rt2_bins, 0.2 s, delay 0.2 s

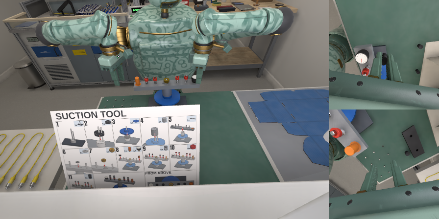R 420 -202 212, 0 -1 -100, 94 -34 0, 30. L 429 129 202, 1 0 -100, 94 -34 1, 11. Base. Camera 986 -5 577, -72 -2 -70, 2 100 -5

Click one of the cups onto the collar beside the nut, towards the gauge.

0 128 128 128 128 128 128 186 112 104 131 128 128 128 255 128 128 128
